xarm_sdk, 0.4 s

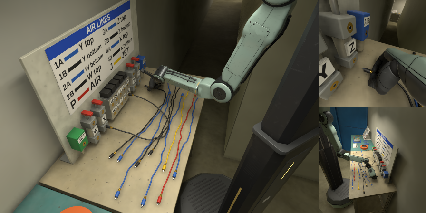R 641 153 -3, 30 32 -90, 68 -73 -3, 0, tips 23 47 127, 25 67 130, 8 53 86, -14 49 76. Base. Camera -316 602 762, 66 -36 -66, -48 -88 0
arm.set_servo_cartesian([640.6, 152.7, -3.2, -178.2, -26.0, 42.4])
arm.set_gripper_position(0)
arm.move_thumb(22.7, 46.7, 127.5)
arm.move_index(24.8, 67.1, 129.5)
arm.move_middle(8.3, 52.6, 86.0)
arm.move_ring(-13.7, 48.6, 76.1)
base.move(0.0, 0.0, 0.0)

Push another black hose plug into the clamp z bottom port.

arm.set_servo_cartesian([640.2, 153.5, 0.8, -178.1, -26.0, 42.4])
arm.set_gripper_position(61)
arm.move_thumb(22.2, 35.4, 128.6)
arm.move_index(23.0, 77.1, 130.7)
arm.move_middle(8.2, 52.5, 90.0)
arm.move_ring(-13.7, 48.6, 79.8)
base.move(0.1, 0.0, 0.0)
